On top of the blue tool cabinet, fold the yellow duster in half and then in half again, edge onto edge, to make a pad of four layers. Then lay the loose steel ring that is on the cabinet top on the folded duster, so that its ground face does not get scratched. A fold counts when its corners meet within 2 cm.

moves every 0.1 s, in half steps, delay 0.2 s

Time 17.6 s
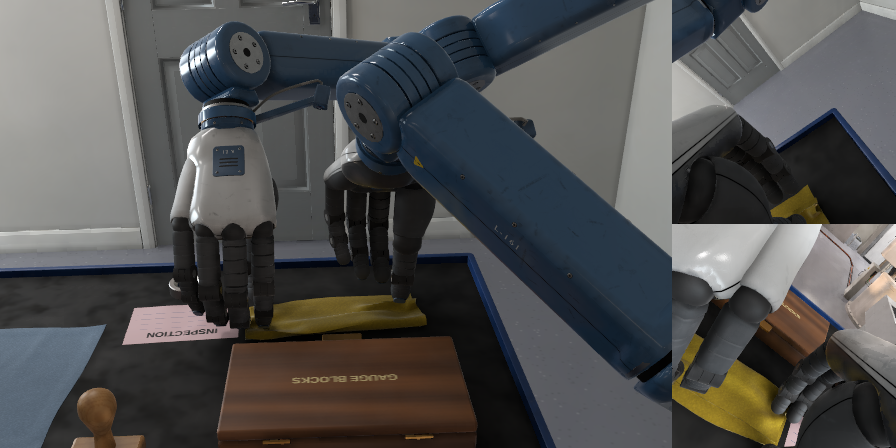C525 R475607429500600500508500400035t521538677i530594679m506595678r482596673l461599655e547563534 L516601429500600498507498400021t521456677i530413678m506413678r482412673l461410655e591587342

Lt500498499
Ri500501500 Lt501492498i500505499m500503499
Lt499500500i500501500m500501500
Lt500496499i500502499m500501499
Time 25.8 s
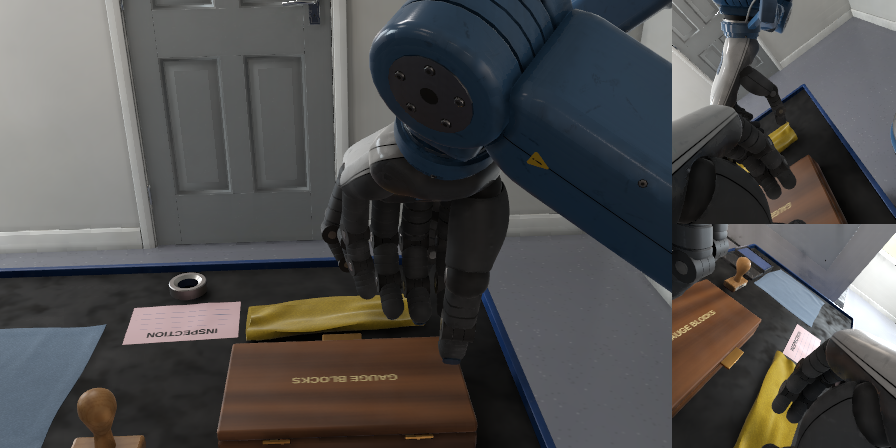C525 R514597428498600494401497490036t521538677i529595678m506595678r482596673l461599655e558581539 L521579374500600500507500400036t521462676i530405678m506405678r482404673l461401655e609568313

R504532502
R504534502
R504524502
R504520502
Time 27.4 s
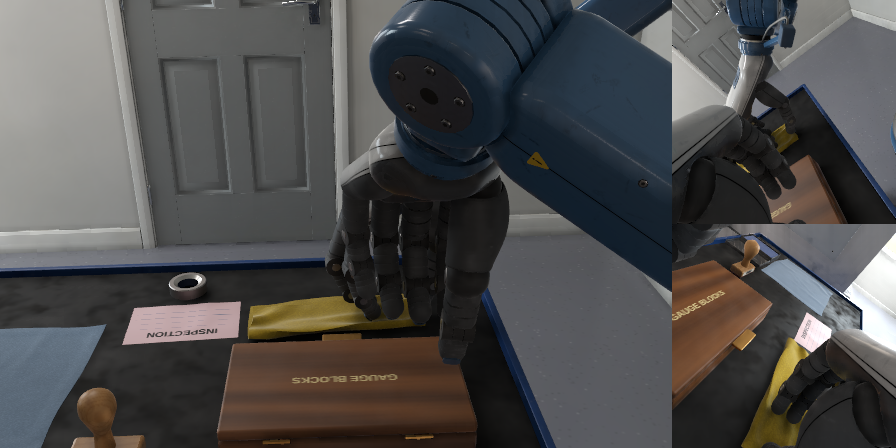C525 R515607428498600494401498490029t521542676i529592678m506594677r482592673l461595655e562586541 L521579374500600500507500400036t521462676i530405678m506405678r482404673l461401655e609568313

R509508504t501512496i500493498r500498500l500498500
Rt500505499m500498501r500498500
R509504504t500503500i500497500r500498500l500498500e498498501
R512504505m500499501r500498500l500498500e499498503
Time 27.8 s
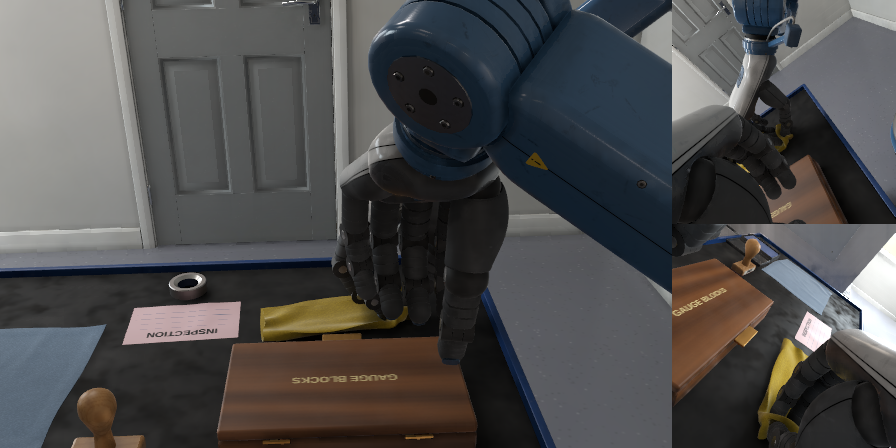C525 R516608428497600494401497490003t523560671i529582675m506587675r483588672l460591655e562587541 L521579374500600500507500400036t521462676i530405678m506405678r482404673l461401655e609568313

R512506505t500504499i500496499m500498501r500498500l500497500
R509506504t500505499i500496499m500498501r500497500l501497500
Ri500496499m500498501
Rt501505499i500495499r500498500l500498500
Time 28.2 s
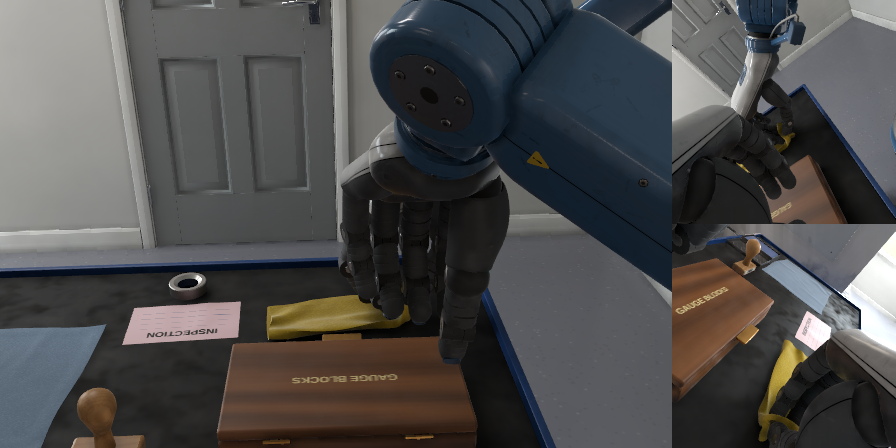C525 R518608428497600494401496490000t522561671i530581675m506584675r483585672l461588655e562586542 L521579374500600500507500400036t521462676i530405678m506405678r482404673l461401655e609568313

Rt501506498m500499501l500498500
Ri500494499m500499501r500498500
Rt501507498m500498501l500498500
Ri499493499
Rt501508497i499493498m500498500r500499500l500498500
Rt501509497i499492498m500498500r500498500l500498500
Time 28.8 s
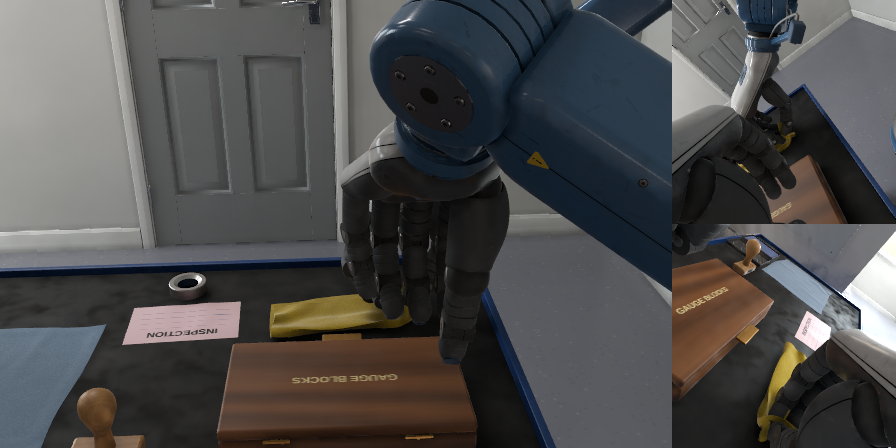C525 R518608428497600494401496490000t522561672i529580677m506581675r483581672l461584655e562586542 L521579374500600500507500400036t521462676i530405678m506405678r482404673l461401655e609568313

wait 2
Rt502510496i500491497m500498500r500498500l500499500
hold
Rt502511496l500499500
R504504502
R504492502
R501476502
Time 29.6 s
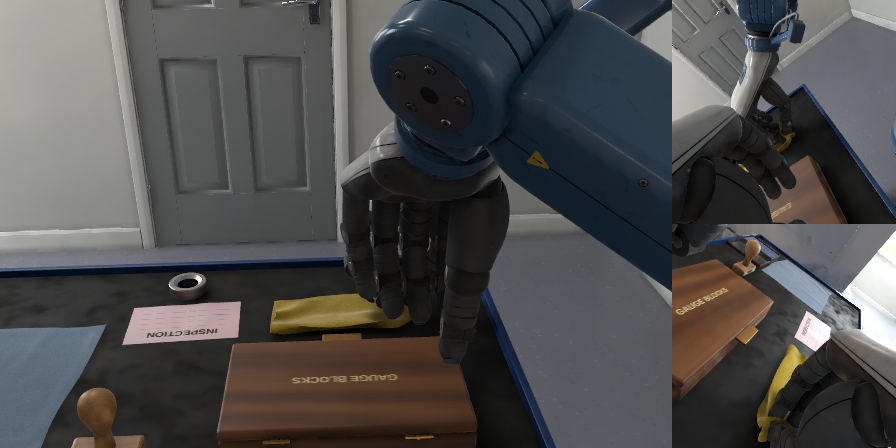C525 R518608428497600493401496490000t522561673i530580677m506579675r483578672l461581655e562586542 L521579374500600500507500400036t521462676i530405678m506405678r482404673l461401655e609568313

R499462503m500498500l500499500
R499458503
R501466502i499490497
R500472500t501511496r500499500
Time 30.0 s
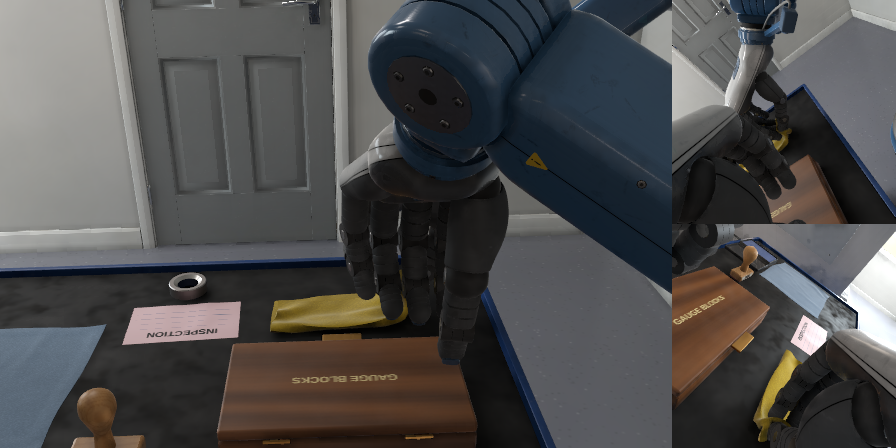C525 R517602428498600494401497490000t522561673i530580677m506578676r483578672l461580655e560584540 L521579374500600500507500400036t521462676i530405678m506405678r482404673l461401655e609568313

hold
Rt502512496l500499500
R502498503m500498499
Rt502512496i500489497r500499500
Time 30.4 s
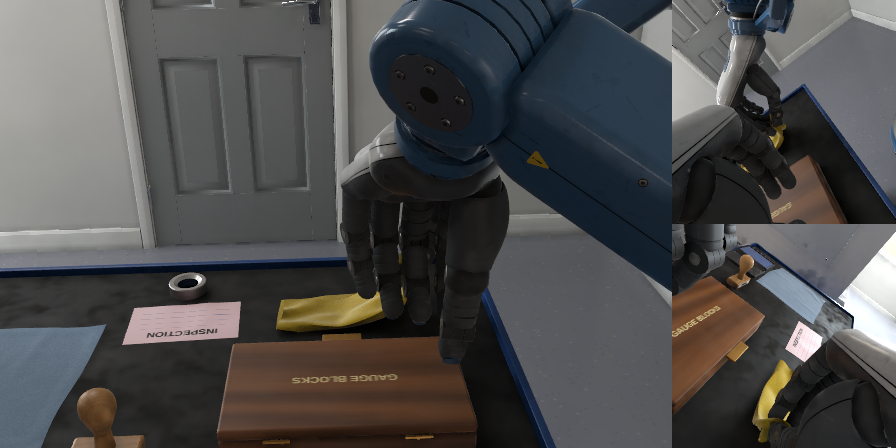C525 R517598428498600494401497490000t522561673i529580677m506578676r483577672l460579655e559583539 L521579374500600500507500400036t521462676i530405678m506405678r482404673l461401655e609568313

hold
Rt502513496
Ri499489496m500497500r500499500l500499500
Ri499488496
Rt502514495r500498500l500498500
R503494501i499487495m500496498e491490500
R501476502e476468502
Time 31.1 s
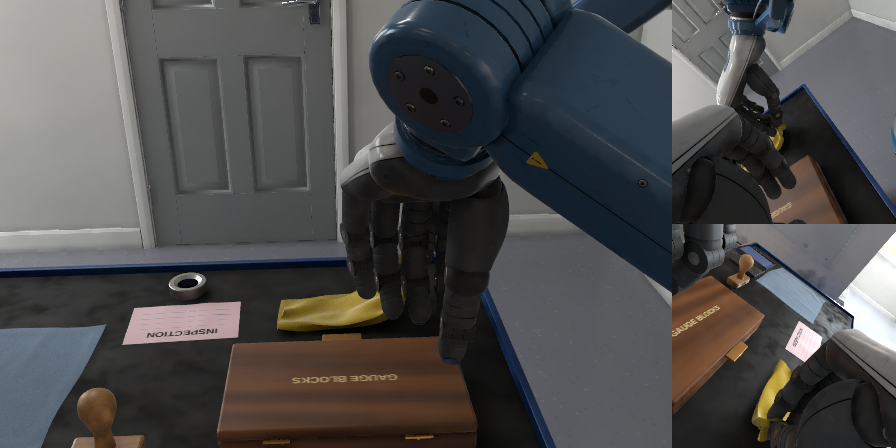C525 R517598428498600494401497490000t522562674i530580678m506577677r483575672l460578655e559583539 L521579374500600500507500400036t521462676i530405678m506405678r482404673l461401655e609568313

R497454502i499486495l501499500e461444504
R494434501e449420504
R494426501e445406508
R494420501t501515494e445396508
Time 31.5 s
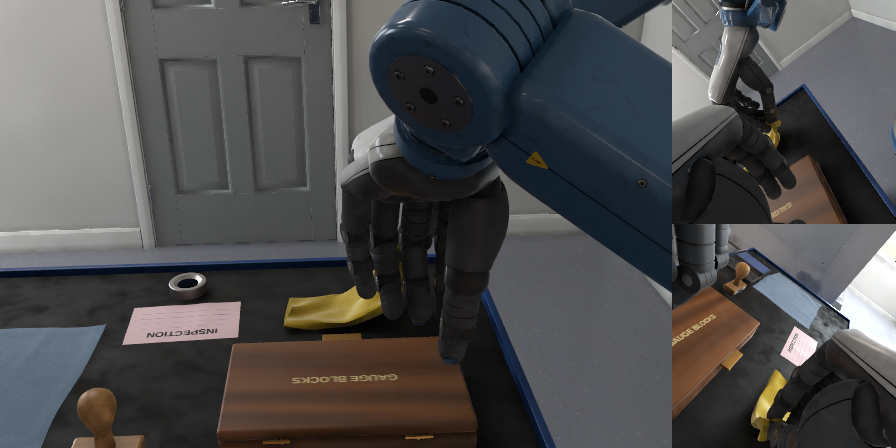C525 R516590428497600494401497490000t522562674i531580678m505576676r483574672l461576655e552572540 L521579374500600500507500400036t521462676i530405678m506405678r482404673l461401655e609568313

R494422501e451392507
R492426502e458392508
R495436503e466398510
R499452503e478426510
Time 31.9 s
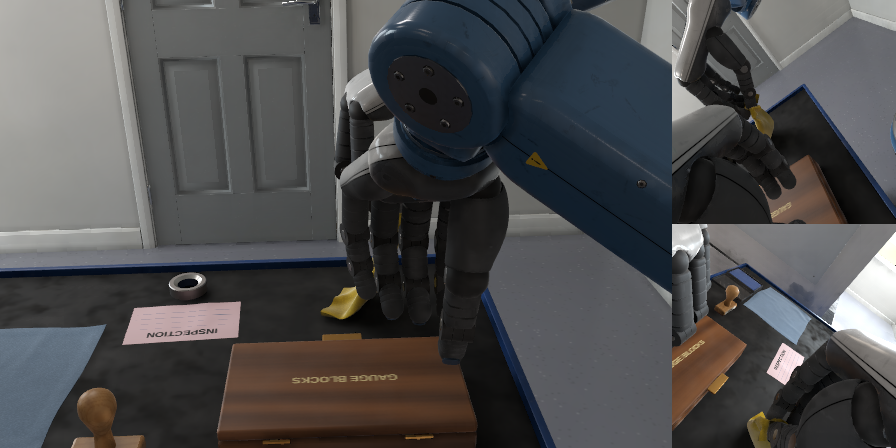C525 R514574428497600494401496490000t522562674i531580678m505576676r483574672l461576655e541549543 L521579374500600500507500400036t521462676i530405678m506405678r482404673l461401655e609568313

R499470503e489452504
R499486503e496478500
hold
hold
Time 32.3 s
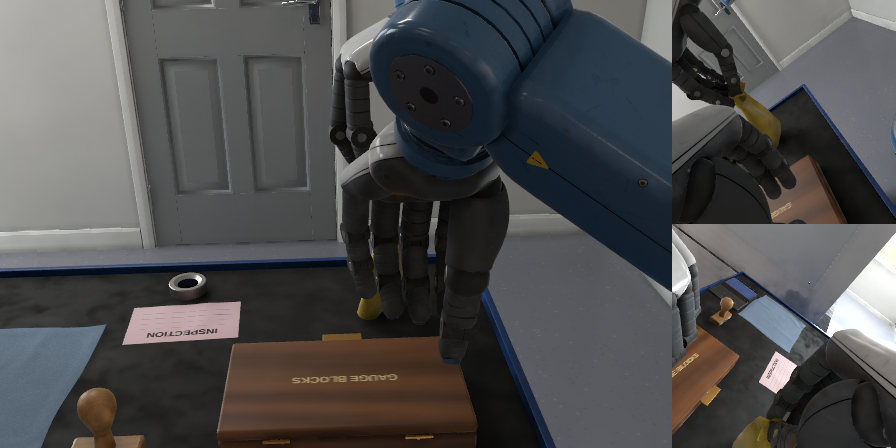C525 R513568428497600494401497490000t522562674i531580678m505576676r483574672l461576655e538537544 L521578374500600500507500400036t521462676i530405678m506405678r482404673l461401655e609568313

hold
R504498502
hold
hold
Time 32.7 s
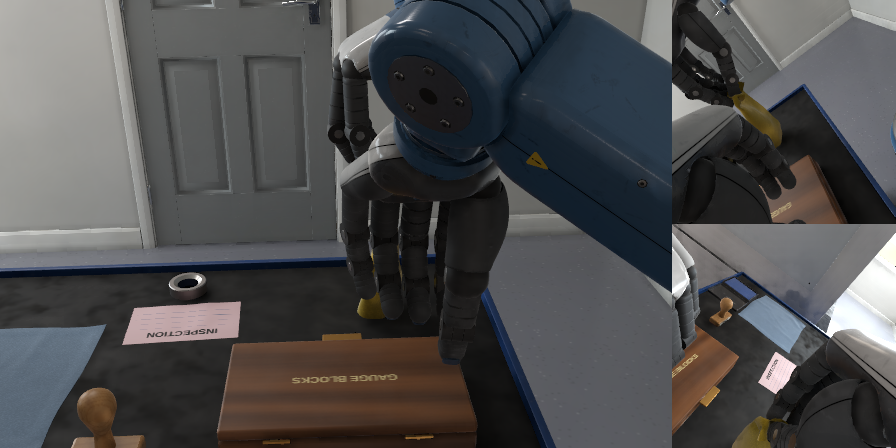C525 R513568428498600494401497490000t522562674i531580678m505576676r483574672l461576655e538537544 L521579374500600500507500400036t521462676i530405678m506405678r482404673l461401655e610568313

hold
hold
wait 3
R475502500e494470506
R447506496e491456505
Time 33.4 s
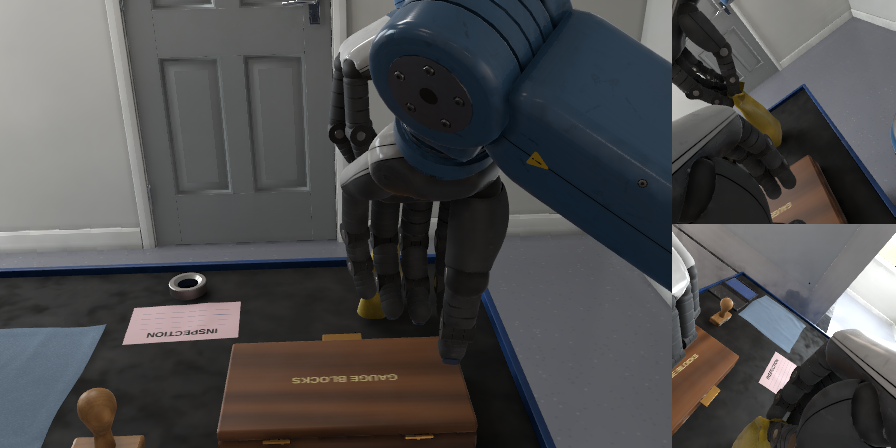C525 R513568428498600494401497490000t522562674i531580678m505576676r483574672l461576655e538537544 L521579374500600500507500400036t521462676i530405678m506405678r482404673l461401655e610568313

R428510495500500500500e496478500
R425518494e500502496
R421524494e501508493
R421530494e501512490
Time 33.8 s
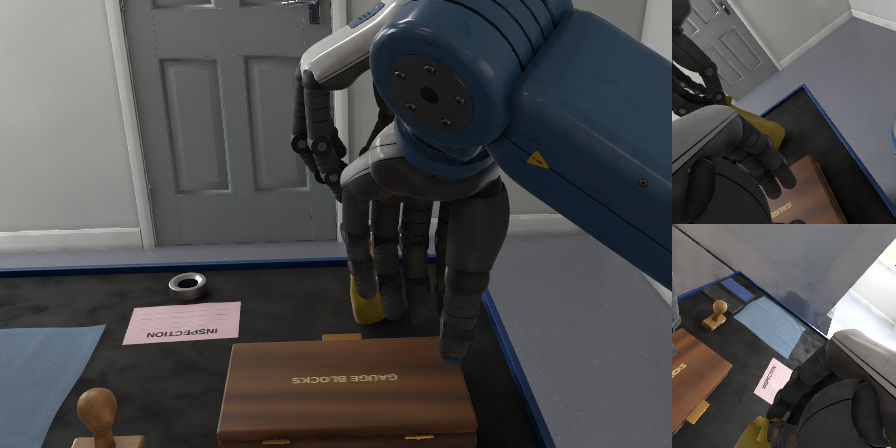C525 R499571426499600495401498490000t522562674i531580678m505576676r483574672l461576655e537532544 L521579374500600500507500400036t521462676i530405678m506405678r482404673l461401655e609568313

R424536495e502516487
R426542496e503520485
R433548495e504524482
R445554497e505526484
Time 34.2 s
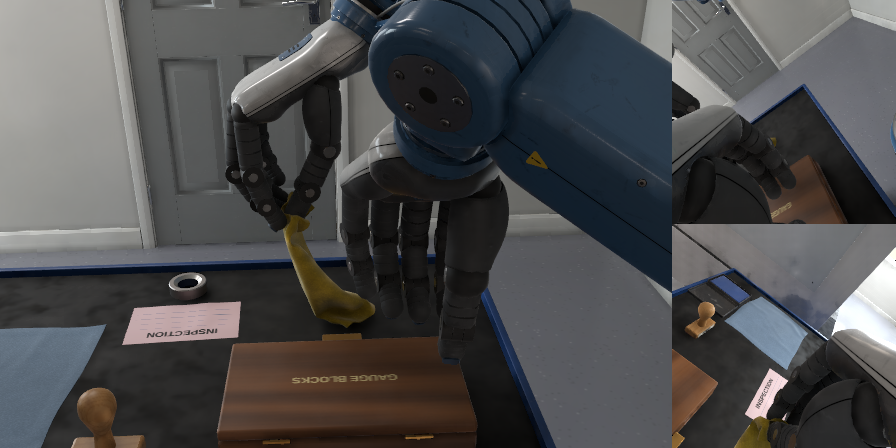C525 R482579425499600495401499489000t522562674i531580678m505576676r483574672l461576655e537534542 L521579374500600500507500400036t521462676i530405678m506405678r482404673l461401655e609568313

R478558501
R512556505
R541548507
R553536509
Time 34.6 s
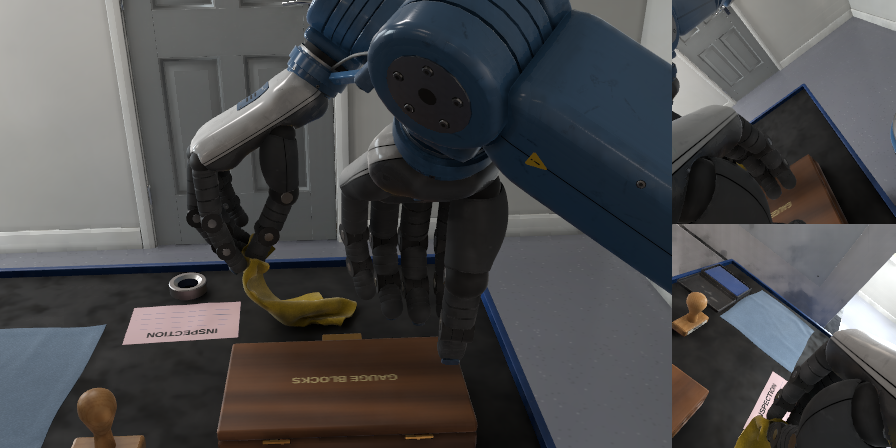C525 R476592424499600494401498489000t522562674i531580678m505576676r483574672l461576655e538540540 L521579374500600500507500400036t521462676i530405678m506405678r482404673l461401655e610568313

R555528508
R550524506e506516506
R542520506e504510507
R532512505
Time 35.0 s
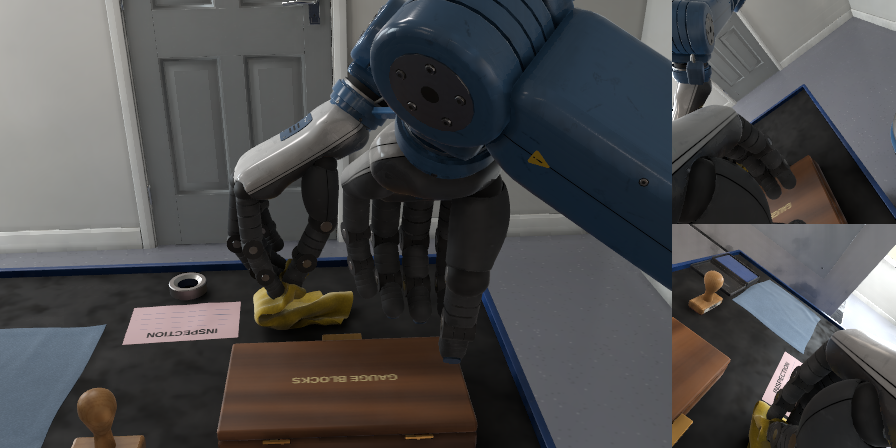C525 R487599425497600494401496490000t522562674i531580678m505576676r483574672l461576655e541546544 L521578374500600500507500400036t521462676i530405678m506405678r482404673l461401655e610568313

R521506504
R508500502
hold
hold
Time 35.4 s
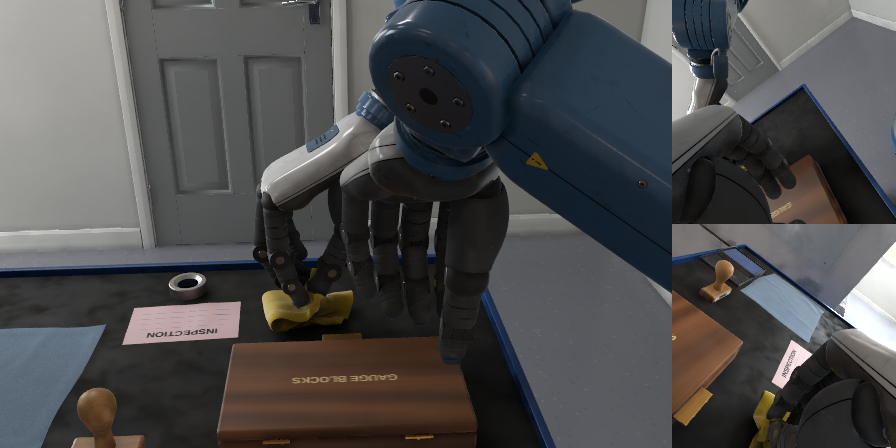C525 R492601426497600494401497490000t522562674i531580678m505576676r483574672l461576655e541547545 L521579374500600500507500400036t521462676i530405678m506405678r482404673l461401655e609568313

R481486499
R461474497
R450464496
R448460497
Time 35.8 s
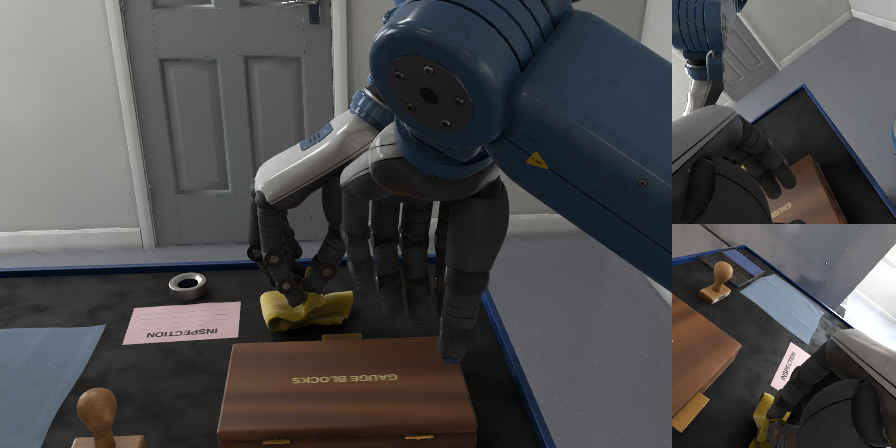C525 R487599425498600494401497490000t522562674i531580678m505576676r483574672l461576655e540546544 L521579374500600500507500400036t521462676i530405678m506405678r482404673l461401655e609568313

R448456497e489468481
R450454496
R462460498
R475472500
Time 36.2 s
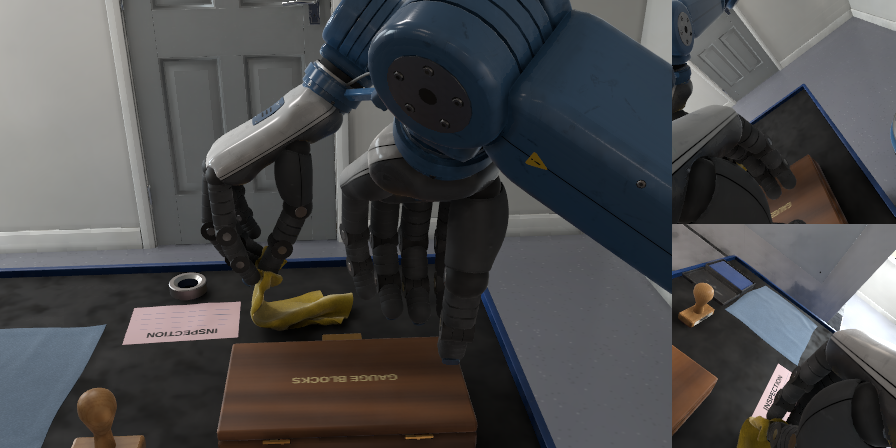C525 R475591424499600494401498490000t522562674i531580678m505576676r483574672l461576655e538539540 L521579374500600500507500400036t521462676i530405678m506405678r482404673l461401655e609568313

R489486501
hold
hold
hold
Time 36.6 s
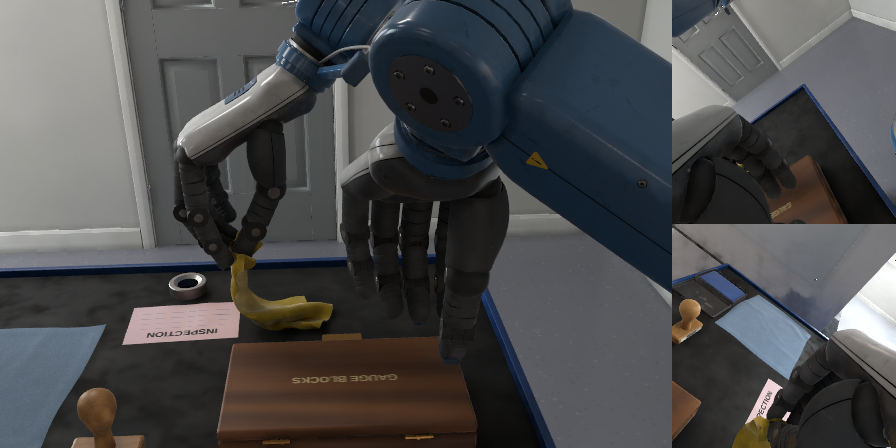C525 R472587424498600494401498490000t522562674i531580678m505576676r483574672l461576655e538537539 L521579374500600500507500400036t521462676i530405678m506405678r482404673l461401655e609568313

Lt506498501i501493501m500499501
Lt540479496i502468501m500481506r499493502l500499500
Lt566452478i505427487m500447505r498472505l496487500
Lt562429455i506417471m500405484r496434495l488459492
